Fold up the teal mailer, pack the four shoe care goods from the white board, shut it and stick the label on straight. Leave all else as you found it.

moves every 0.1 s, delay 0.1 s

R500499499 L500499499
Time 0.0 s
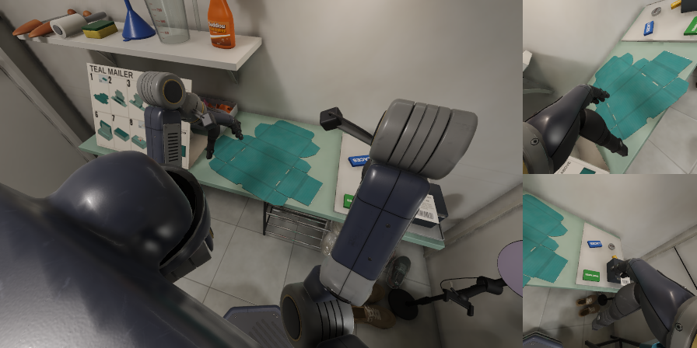C550 R555588309500600500568500573096t515488623i521606624m504606625r487607622l472604602e521604257 L473605361500600500431500427096t515512623i521394624m504394625r487393622l472396602e441620310 E543549

hold
R502497500502500500500
R504493501504500500500e506499503
R506489503505501500500e510498506
R508485505507501500500e514496508
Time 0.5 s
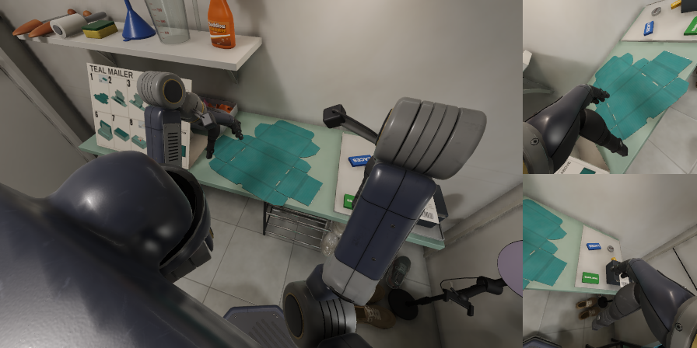C550 R556586310500600503569498573096t515488623i521606624m504606625r487607622l472604602e522604258 L473605362500600500431500427096t515512623i521394624m504394625r487393622l472396602e441620310 E543549

R511481507509500500500e518496509
R513477507511500500500e522496509
R515473507512500500500e525494510
R516469506513500499500e529492511
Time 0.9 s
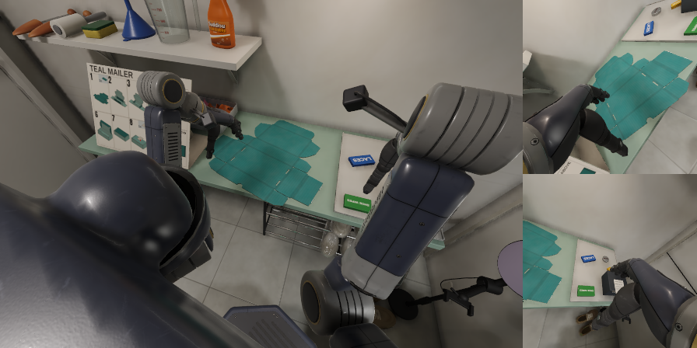C550 R561578314501599517569487571096t515488623i521606624m504606625r487607622l472604602e530602261 L473605361500600500431500427096t515512623i521394624m504394625r487393622l472396602e440620311 E543549

R517467505514500498500e534492510
R517466504514499498500e539492508
R517466502514499497500e542491505
R516467499513498495500e545490502
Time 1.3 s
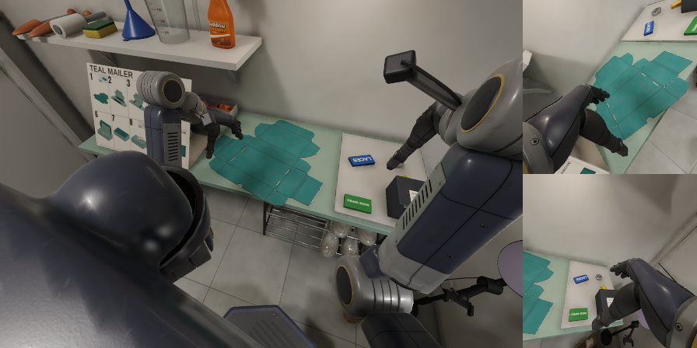C550 R568563317504593537568471568096t515488623i521606624m504606625r487607622l472604602e544599265 L473605361500600500431500427096t515512623i521394624m504394625r487393622l472396602e440620311 E543549

R514469497511497494500e548489499
R513472496510497494500e550488495
R512478495508497494500e552488490
R511485493505496493500e553488485
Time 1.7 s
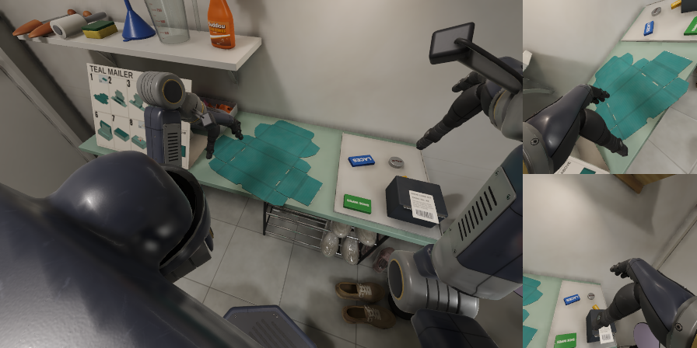C550 R574550317510585551562454564096t515488623i521606624m504606625r487607622l472604602e565594265 L473605361500600500431500427096t515512623i521394624m504394625r487393622l472396602e440620310 E543549

R510492491502496493500e552487480
R510500490499497494500e550486475
R511509489496497495500e549486469
R513518487492498496500e545486466
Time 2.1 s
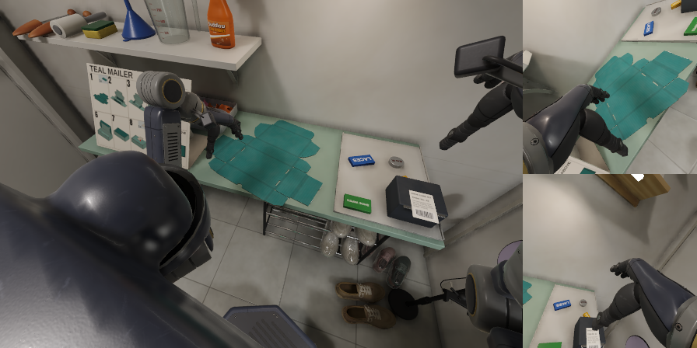C550 R579548314517584552553448566096t515488623i521606624m504606625r487607622l472604602e588588256 L473605362500600500431500427096t515512623i521394624m504394625r487393622l472396602e440620310 E543549

R515525484490499497500e541485462
R516531482488500499500e539485458
R518536479486501501500e534485456
R520539475485503503500e528486455
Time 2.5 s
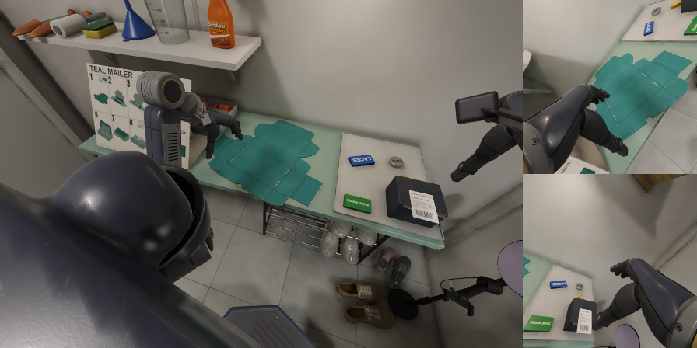C550 R586560307520590538551457575096t515488623i521606624m504606625r487607622l472604602e606581240 L473605362500600500432500427096t515512623i521394624m504394625r487393622l472396602e440620310 E543549

R520541471484505504500e523487456
R519541468484506505500e519486456
R518540466484507507500e516487456
R517537464485507507500e511488459
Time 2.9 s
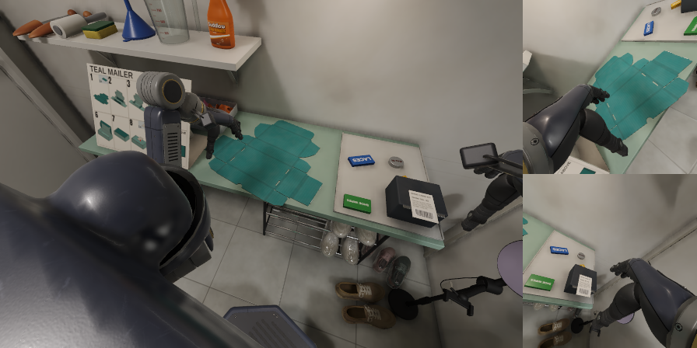C550 R594579294515598514559479578096t515488623i521606624m504606625r487607622l472604602e617576220 L473605362500600500431500427096t515512623i521394624m504394625r487393622l472396602e440620310 E543549

R514534464486508508500e507490464
R511530465487508508500e505488466
R509526467489508507500e503490469
R507522471491507506500e500493477
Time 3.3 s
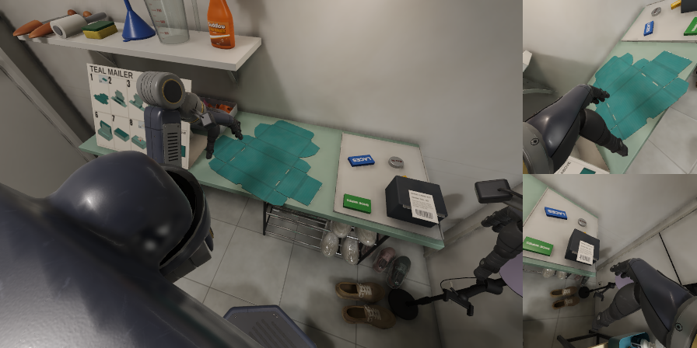C550 R599594278504600493569503572096t515488623i521606624m504606625r487607622l472604602e620571203 L473605362500600500431500427096t515512623i521394624m504394625r487393622l472396602e440620311 E543549

R504518475492506506500e500494480
R502513480493505505500e500493485
R502508486496504503500e499496491
R501505491498502501500e499499495
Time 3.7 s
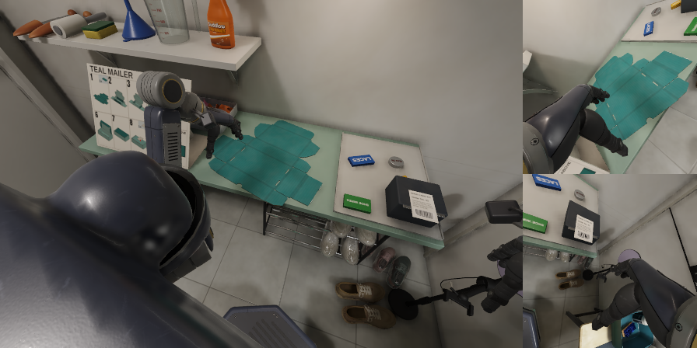C550 R600602268495598482575516564096t515488623i521606624m504606625r487607622l472604602e620568193 L473605362500600500431500427096t515512623i521394624m504394625r487393622l472396602e440620311 E543549

R500502496499501501500
hold
hold
hold
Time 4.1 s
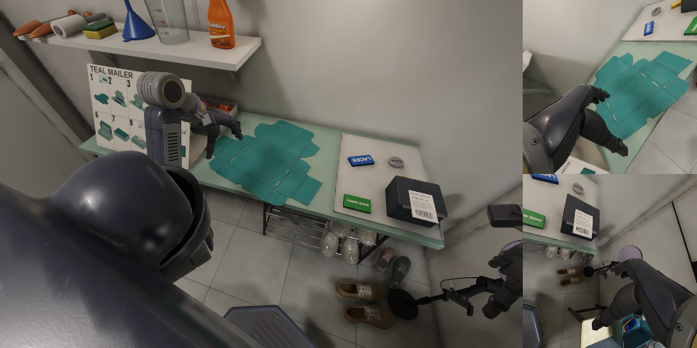C550 R601603266493598481576518563096t515488623i521606624m504606625r487607622l472604602e620568192 L473605362500600500431500427096t515512623i521394624m504394625r487393622l472396602e440620311 E543549

hold
R499499498
hold
R500499499
R500499499
hold
L502499498
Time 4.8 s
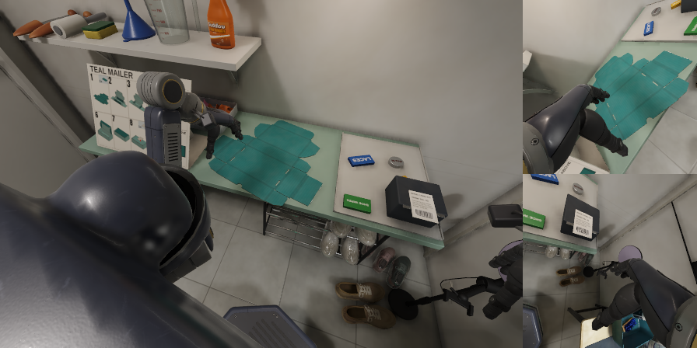C550 R601602266493598481576518563096t515488623i521606624m504606625r487607622l472604602e620568192 L473605362500600500431500427096t515512623i521394624m504394625r487393622l472396602e440620311 E543549

L517499490500504502500e500499503
L534498482500508504500e497495506
L543497477500510504500e491488510
L545496475500511504500e488482514
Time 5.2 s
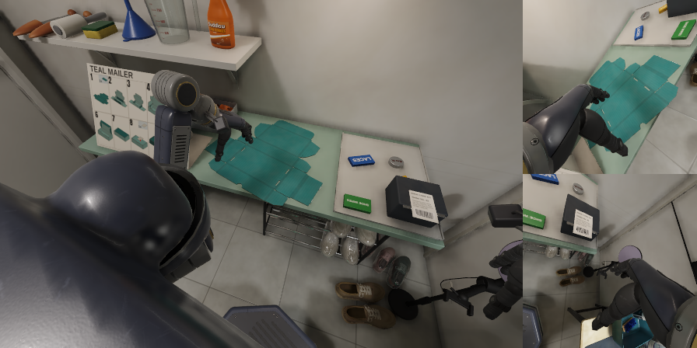C550 R601602266493598481576518563096t515488623i521606624m504606625r487607622l472604602e620568192 L483605357496600500426497433096t515512623i521394624m504394625r487393622l472396602e440619312 E543549

L545497475500511504500e488476519
L545497476500510504500e490470525
L544497477499510504500e494464530
L543497477499511504500e500458532
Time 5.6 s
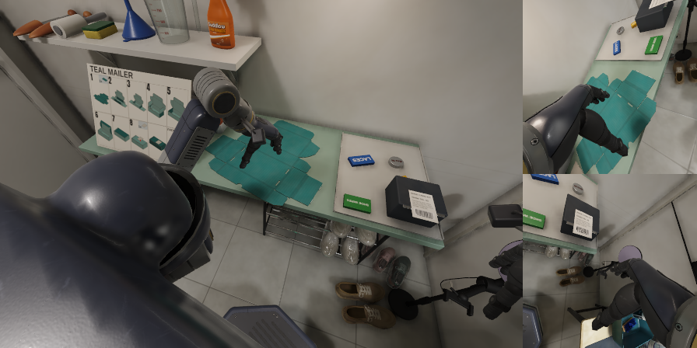C550 R601602266493598481576518563096t515488623i521606624m504606625r487607622l472604602e620568192 L502604346489599501417491445096t515512623i521394624m504394625r487393622l472396602e435609320 E543549

L545497476500511504500e508455534
L547497474500510503500e521457534
L547498474499510503500e536468531
L544498476499510503500e546479524
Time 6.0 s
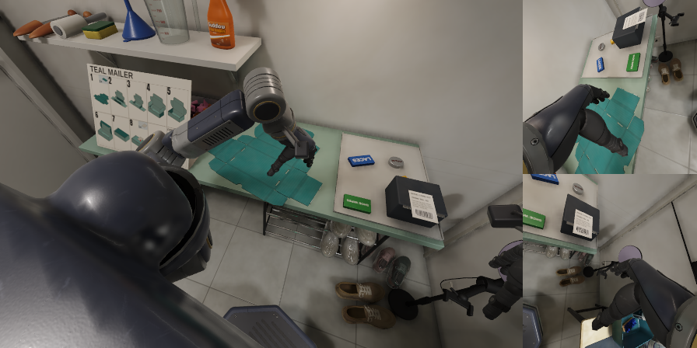C550 R601602266493598481576518563096t515488623i521606624m504606625r487607622l472604602e620568192 L519603337483599503411486457096t515512623i521394624m504394625r487393622l472396602e439590335 E543549

L529499485500506502500e532489514
L510499494
hold
hold
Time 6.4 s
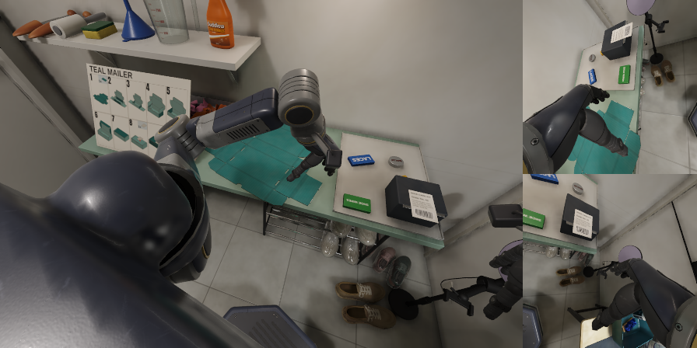C550 R600602266493598481575518563096t515488623i521606624m504606625r487607622l472604602e619568192 L531603331479598504408482466096t515512623i521394624m504394625r487393622l472396602e452583342 E543549

hold
hold
Lt500501500i500499500
Lt500506498i500493497m500496498r500499499
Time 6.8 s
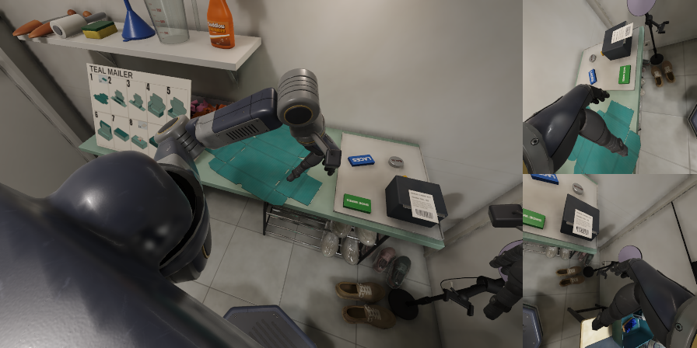C550 R600602266493598481576518563096t515488623i521606624m504606625r487607622l472604602e620568192 L531603331480598504408482466096t515512623i521394624m504394625r487393622l472396602e452584342 E543549

Lt500514493i500484491m500489494r500492496l500496497
Lt502520487i500478485m500481487r500484490l499489492
Lt502519486i500482486m500481486r500482487l499485488
Lt499511491i500489490r500488490l498484486
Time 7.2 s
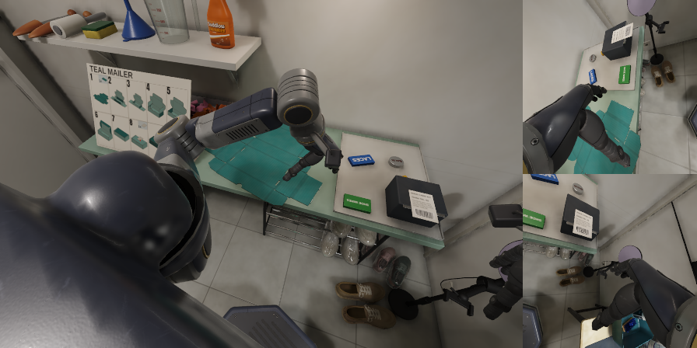C550 R600602266493598481576518563096t515488623i521606624m504606625r487607622l472604602e620568192 L531603331480598504408483466096t516524617i521381618m504384620r487386618l472393601e452584342 E543549

Lt499504495i500495494m500493494r500493494
Lt499501497r500494495
Ll499496495
E493500
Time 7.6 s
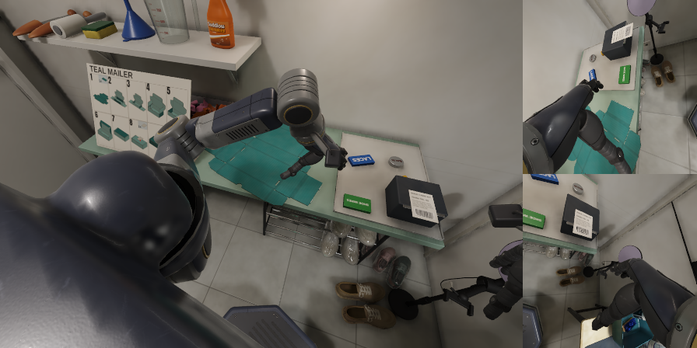C550 R600602266493598481576518563096t515488623i521606624m504606625r487607622l472604602e620568192 L531603331480598504408483466096t516536607i521371607m504370608r487371606l470378587e452584342 E543549

E472499
E440499
E407498
E386498
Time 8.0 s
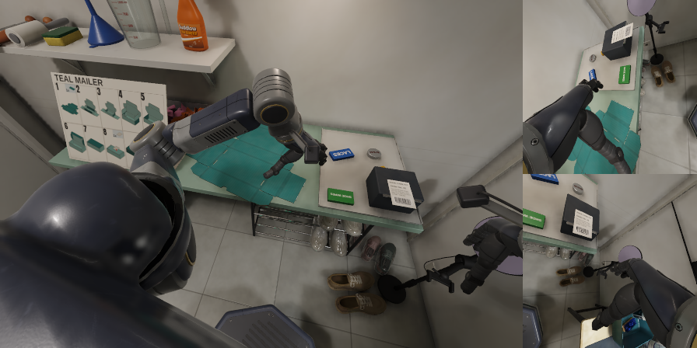C550 R593602281496598480565518574096t515488623i521606624m504606625r487607622l472604602e624568210 L515603334480598501414482452096t516536606i521370607m504370608r487369604l470376585e435584333 E534549

E380498
E393498
E422499
hold
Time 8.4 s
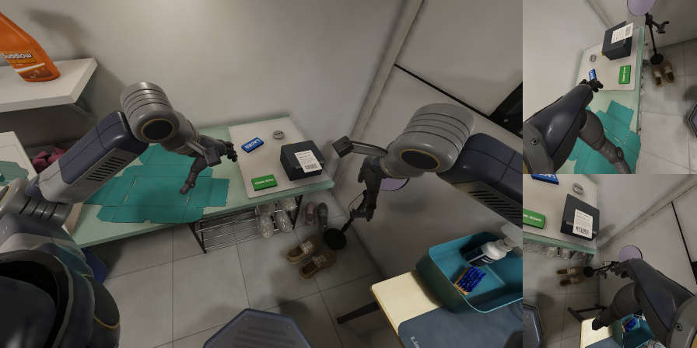C549 R557602319506598481523518596096t515488623i521606624m504606625r487607622l472604602e617568271 L463603329482598491447482417096t516536606i521370607m504370608r487369604l470376585e392584290 E506549

hold
hold
hold
hold
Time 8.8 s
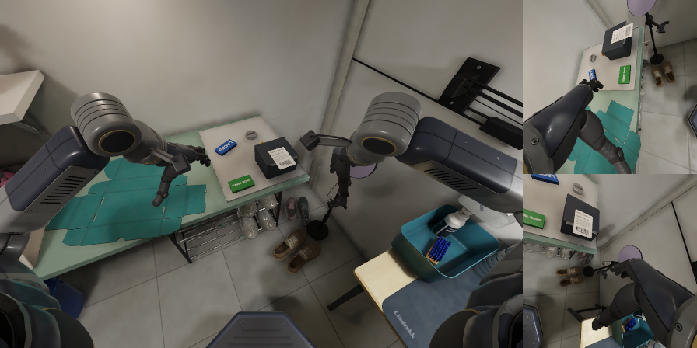C549 R547602324508598481513518598096t515488623i521606624m504606625r487607622l472604602e612568283 L453603325483598489455482412096t516536606i521370607m504370608r487369604l470376585e386584279 E500549

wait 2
B500502503
B498510513
B496521529
B493532544
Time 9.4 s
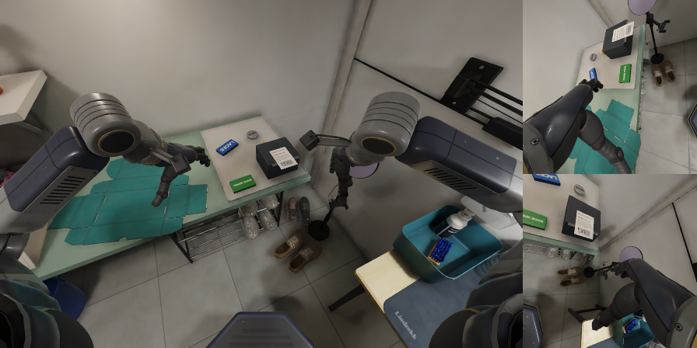C549 R547603324507598481513518598096t515488623i521606624m504606625r487607622l472604602e610568283 L452603325482598489455482412096t516536606i521370607m504370608r487369604l470376585e385584279 E500549

B491540556
B490546564
B489549569
B489549569
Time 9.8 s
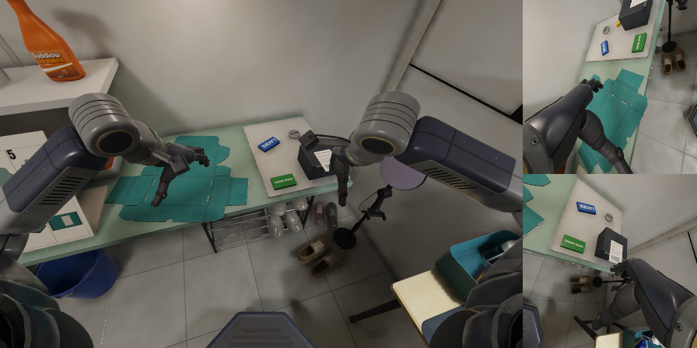C550 R547602324508598481513518598096t515488623i521606624m504606625r487607622l472604602e611568283 L452603325483598489455482412096t516536606i521370607m504370608r487369604l470376585e386584278 E500549

B489546565
B491541557
B493533546
B495522531
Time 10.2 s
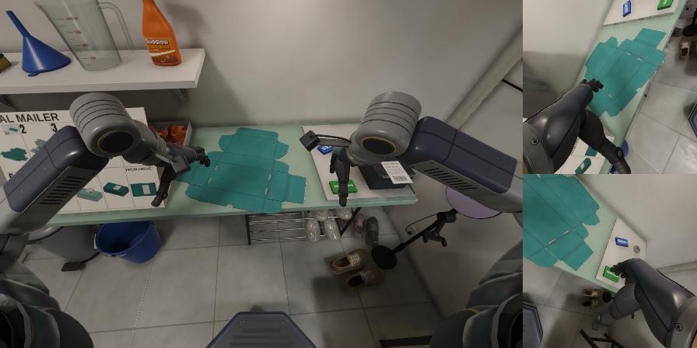C549 R547602324508598481513518598096t515488623i521606624m504606625r487607622l472604602e613568283 L453603325483598489455483412096t516536606i521370607m504370608r487369604l470376585e387584279 E500549

B498510515
hold
hold
L501500500
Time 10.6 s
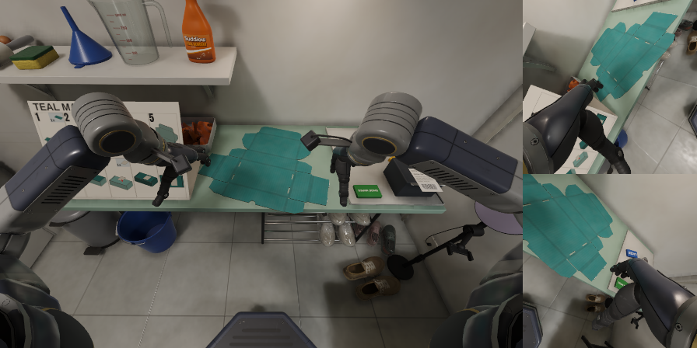C549 R548602324508598481513518598096t515488623i521606624m504606625r487607622l472604602e613568283 L453603325483598489455483412096t516536606i521370607m504370608r487369604l470376585e388584280 E500549

hold
hold
hold
hold
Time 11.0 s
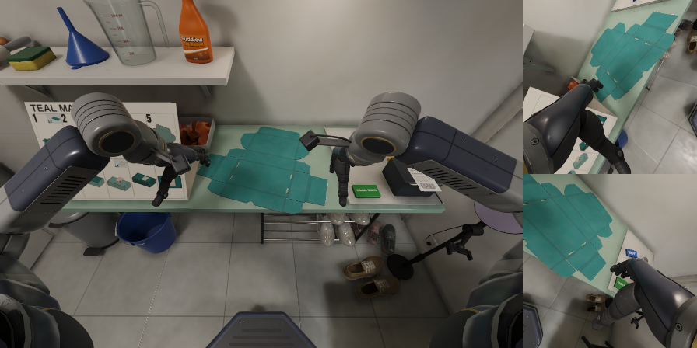C549 R547602324508598481513518598096t515488623i521606624m504606625r487607622l472604602e612568283 L453603325483598489455483412096t516536606i521370607m504370608r487369604l470376585e387584279 E500549

R499505514t500501500i500499500m500498500r500498500l500499501e498489503 L505504521t499499502i500501502m500502502r500501502l501502503
R497510529t500510501i500490501m500490500r500490500l500493504e494488508 L509508543t500492508i500510508m500510508r500510509l502509510
R496511537t500511501i500487501m500488500r500488500l500492504e489495513 L511511552t500488510i500512510m500512510r500512510l502511511
R496509538t500515501i500486501m500488500r500488500l501492504e488500514 L511512551i500514510m500512509r500513510l501511510
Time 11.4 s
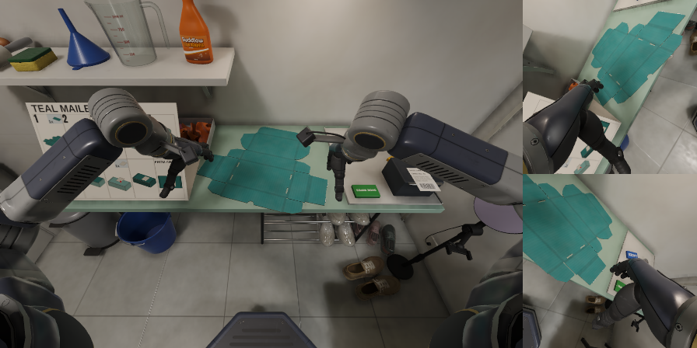C549 R547604329508598481513518598096t515489623i521605625m504605625r488605622l472604603e611565285 L454604332483598489455482412096t515535607i521371608m504371609r487370605l470377586e389584284 E500549

R496509537t500513500i500488500m500488500r500488500l501491504 L512510547t500492505i500512508m500512508r500513508l501512509
R496510535t500513500i500488500m500488500r500488500 L513509545t500495503i500513508m500512508r500513507l500511508
R495510535t500512500i500489500m500488500r500488500l500490502 L514509546501501500500t500496502i500512506m500512505r500513505l500512507
R494511536t500505500i500495500m500495500r500495500l500489501 L512509548t500496502i500513504m500512503r500511503l500509505
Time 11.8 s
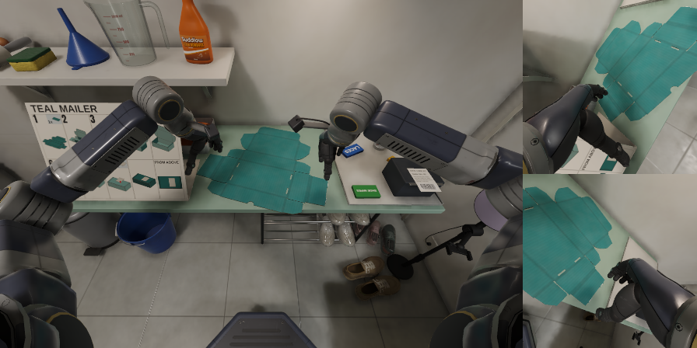C549 R545609347508598481513518597063t515508624i521585626m504587625r488587622l473591608e605566291 L460610355483598488455481412096t515522617i521389621m504388622r487389619l473396602e399582294 E500549

R494512535t500503500i500496500m500495500r500495500l500496500 L511508548t500495503i500512502m500512501r500510501l500508504e528490523
R495513533t500498500i500499500m500499500r500497500l500496500 L511507547t500492505i500510501m500513501r500513500l500509503
R496515529t500508499i500494499m500497499 L512508546t500493504i500512500m500512500r500512500l500510502
R496518526t500502500i500499500m500498500 L513512544t500488504i500511500m500512500r500512500l500512501
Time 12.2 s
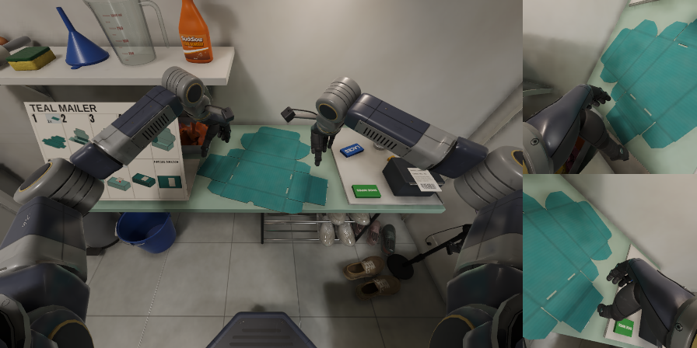C550 R543614363508598481513518597051t515514624i521579626m504580625r488580622l473583609e597569297 L465614376482598488455481413096t515516621i521404626m504403625r487403622l472407608e412578303 E500549

R497521524t500509499i500495499m500497499 L514519540t500488502i500511500m500512500r500512500
R497523521t500498500i500502500m500499500 L514526535t500490501i500510500m500511500r500511500
R501497497500500500500 L499501500500500500500t500489500i500505500m500505500r500505500l500500499
Lt500489500i500504500m500504500r500503500
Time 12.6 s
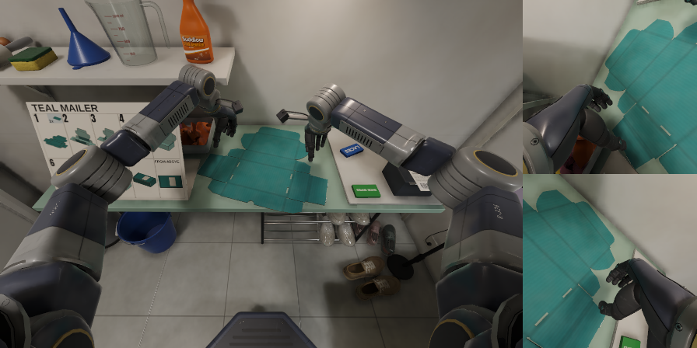C549 R541623374508598481513518598041t515520624i521575625m504577625r488579622l473580610e590573302 L469617388482598489455482413070t515503625i521418626m504418626r488418622l472420609e422577309 E500549

L501499499t500489500i500502500
Lt500489500
Lt500499500i500502500m500502500r500501500
Lt500493499i500505499m500503499
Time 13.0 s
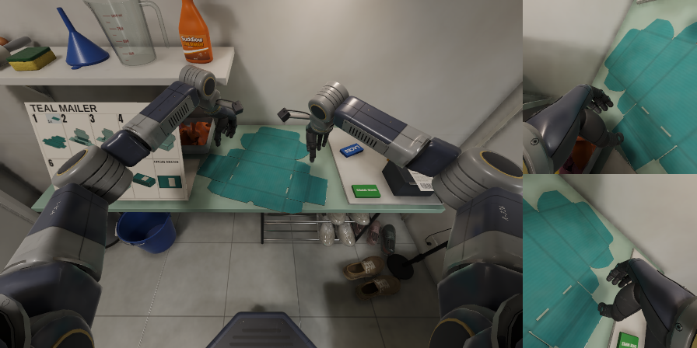C549 R542620371508598481512518598047t515516624i521577625m504578625r488579622l473580610e592572301 L469618388482598488455481413053t515490625i521422626m504422626r488421622l473419609e422577309 E500549

R500501500 L500502502501500500500t500497500i501500500m500500499
R500510507 L504514511506500500500t500491499i500503499m500501499
R499521515 L508529520511501501500t500498500i500497500m500498500
R498527519500501499500e485508507 L510535524513501501500m500499501
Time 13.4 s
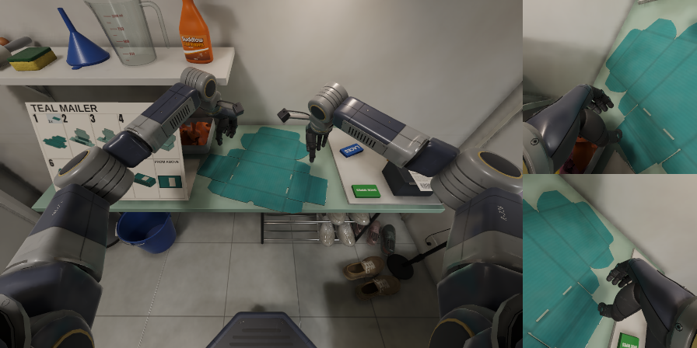C549 R542621371508598481512518598047t515516624i521577625m504578625r488579622l473580610e591573301 L469618390483598490455483413046t515485624i521424625m504424625r488422622l473419609e423578309 E500549

R498525518501501499500e485506507 L509533522513501500500
R499515510 L505520512509501500500
hold
hold
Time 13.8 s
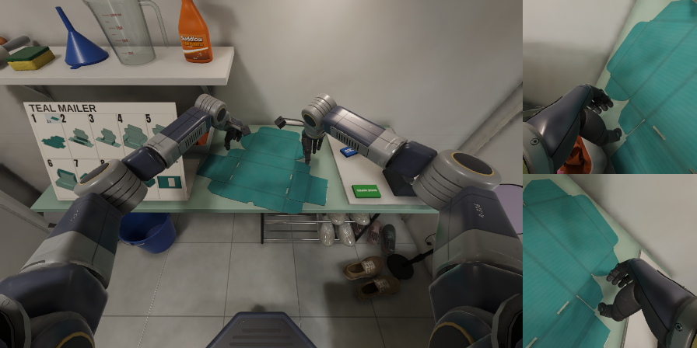C550 R541632379508598481514518597047t515516624i521577625m504578625r488579622l473580610e586576303 L473633399482598507453498412046t515483624i521422625m504422626r488422622l473419609e426585307 E500549

L500499499
hold
hold
hold
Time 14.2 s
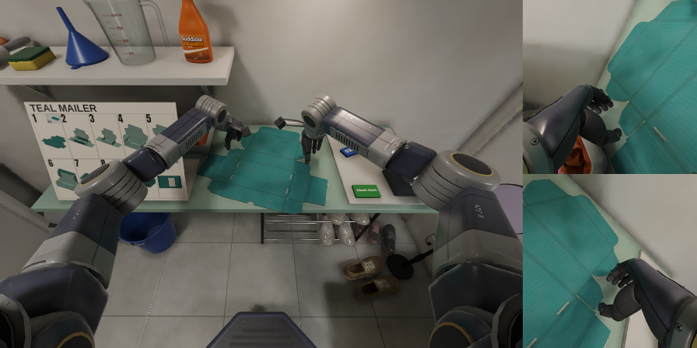C550 R541632379508598481514518597047t515516624i521577625m504578625r488579622l473580610e586576303 L473633400482598509453499412046t515484624i521422625m504422626r488422622l473419609e426586308 E500549

R499499499 L499499498
R498499499 L499498498
L499499498
hold
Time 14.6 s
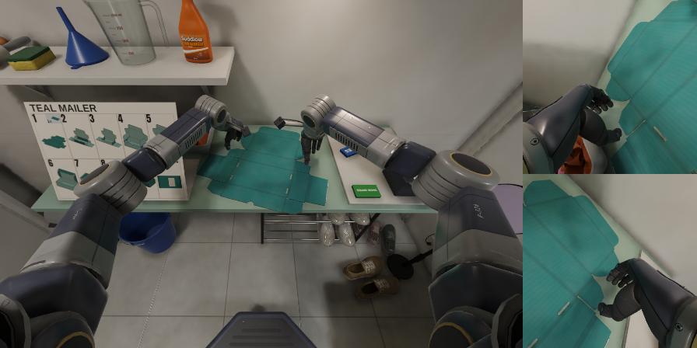C550 R541632379508598481514518597047t515516624i521577625m504578625r488579622l473580610e586576303 L473633400482598509453499412046t515484624i521422625m504422626r488422622l473419609e426586307 E500549

hold
hold
R501510499 L501509500497500500500
R501519499 L502518501494500500500
R500519499 L503517500494500500500
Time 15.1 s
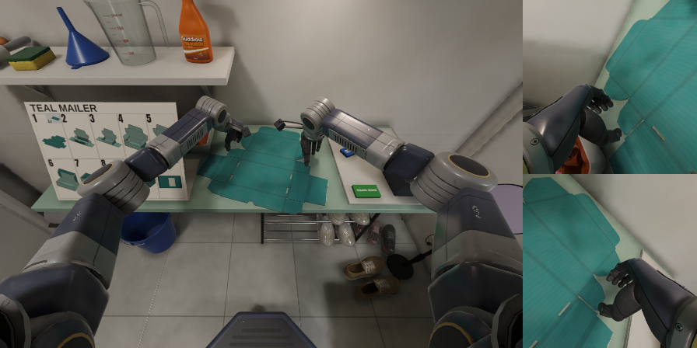C549 R541635379508598481514518597047t515516624i521577625m504578625r488579622l473580610e586577303 L473636400482598505453496412046t515484624i521422625m504422626r488422622l473419609e427586308 E500549

R497513498 L502511498495500499500
R495506497 L503504494496500499500
R493502495 L504501491497499500500
R493502496500497500500 L500501488496496500500
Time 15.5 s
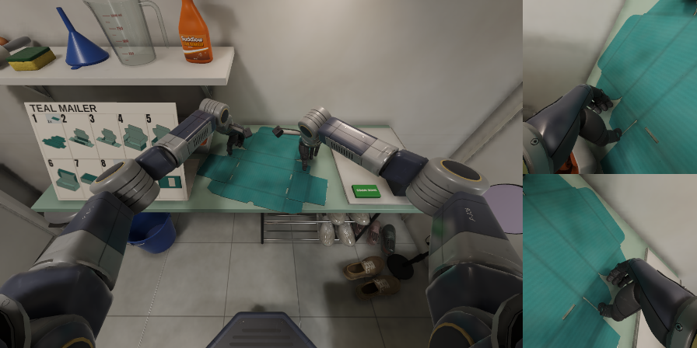C549 R540639379508598482514517598046t515516624i520577625m504578625r488579622l473580610e585580303 L475640399483598498453490412046t515484624i521422625m504422626r488422622l473419609e432586309 E500549

R495502498499494500500i501501501 L495501485495493500500i501500501
R497501499499492500500 L492500484494492500500
R496501499499492500500 L492500483494492500500i501502501e491498498
R495502499499492500500 L491501482496492500500i500503500
